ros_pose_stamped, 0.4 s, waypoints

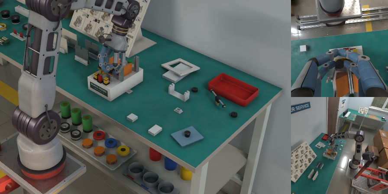R 679 6 120, -37 4 -93, 10 99 0, 0, tips 18 -7 143, 18 4 141, -18 17 146, -18 -17 146. Base. Camera -389 -1053 1100, 62 51 -59, 64 -76 2
pose: {position: {x: 0.6789, y: 0.0064, z: 0.1203}, orientation: {x: -0.051, y: -0.980, z: -0.012, w: 0.191}}
gripper: {position: 0.0000}
thumb: {thumb_x: 0.0184, thumb_y: -0.0068, thumb_z: 0.1427}
index: {index_x: 0.0184, index_y: 0.0035, index_z: 0.1409}
middle: {middle_x: -0.0184, middle_y: 0.0170, middle_z: 0.1460}
ring: {ring_x: -0.0184, ring_y: -0.0172, ring_z: 0.1457}
base: {forward: 0.0000, left: 0.0000, turn_left: 0.000}

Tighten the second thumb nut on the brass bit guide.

pose: {position: {x: 0.6794, y: 0.0095, z: 0.1213}, orientation: {x: -0.162, y: -0.968, z: -0.033, w: 0.189}}
gripper: {position: 0.0002}
thumb: {thumb_x: 0.0184, thumb_y: 0.0044, thumb_z: 0.1359}
index: {index_x: 0.0184, index_y: -0.0130, index_z: 0.1316}
middle: {middle_x: -0.0184, middle_y: -0.0141, middle_z: 0.1293}
ring: {ring_x: -0.0184, ring_y: 0.0137, ring_z: 0.1304}
base: {forward: 0.0000, left: -0.0001, turn_left: 0.000}
